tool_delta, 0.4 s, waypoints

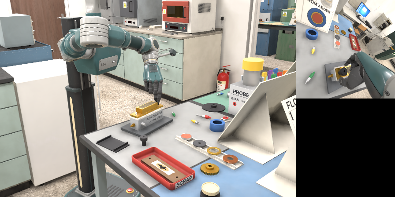R 28 413 1152, 0 100 0, 14 0 -99, 26, tips 14 18 124, 16 75 125, 7 43 71, -10 40 64, -22 40 55. Base. Camera 524, -1 34 94, 100 2 0

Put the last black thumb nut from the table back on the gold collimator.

R487534476500500493501t501500500i501501500m500501503r500500502l501499504
